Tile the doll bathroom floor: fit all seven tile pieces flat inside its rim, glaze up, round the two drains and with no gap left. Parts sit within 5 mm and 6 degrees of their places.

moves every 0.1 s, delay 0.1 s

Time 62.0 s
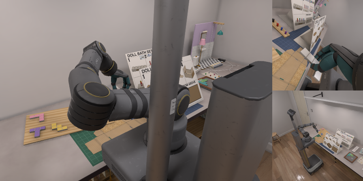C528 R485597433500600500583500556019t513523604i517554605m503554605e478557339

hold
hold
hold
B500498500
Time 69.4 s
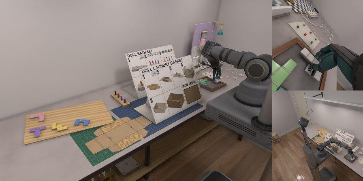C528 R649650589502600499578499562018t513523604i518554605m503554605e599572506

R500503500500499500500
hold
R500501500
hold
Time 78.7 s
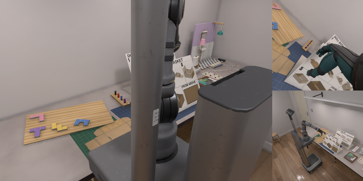C528 R518596468500600500448500585060t512503604i518575605m503575605e518510382

hold
R489502499500497500500
R476505497500493500500
R460508494500488500500
R449510492500484500500
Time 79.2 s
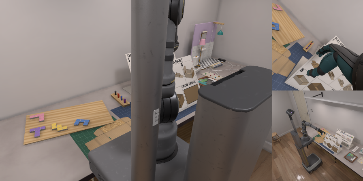C528 R513597467500600500443500582060t512503604i518575605m503575605e518510382

R441513489500481500500
R435514487500479500500
R431514487500478500500
R429514487500478501500
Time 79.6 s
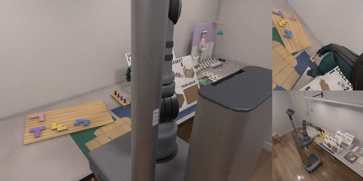C528 R492602463501600500425500567060t512503604i518575605m503575605e515511385

R429514487500478501500
R429515486500478501500
R428515486500478500500
R427515486500478501500
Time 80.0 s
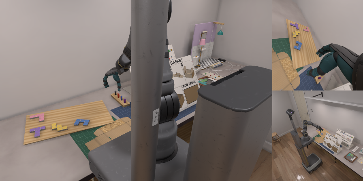C528 R466607458500600500410500543060t512503604i518575605m503575605e508513391

R428514486500478501500
R430514486500478501500
R431513487500478501500
R431513488500478501500
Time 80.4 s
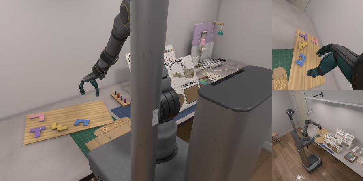C528 R440613452500600500401500517060t512503604i518575605m503575605e497519400

R431515489500478501500
R432518489500478500500
R438530490500478500500
R448543492500478501500
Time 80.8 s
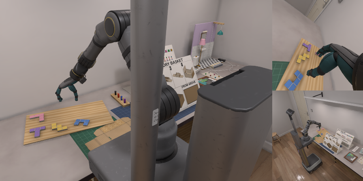C528 R415619447500600500401500488060t512503604i518575605m503575605e483531408

R466557495500478501500
R481563498500480501500
R493557501501486501500
R498544503e490536510
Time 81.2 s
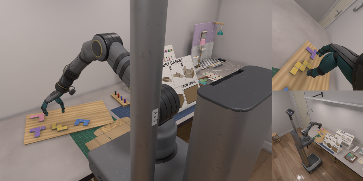C528 R402639445501600499407500462060t512503604i518575605m503575605e474552416

R501528503
R501516502
R501507501
hold
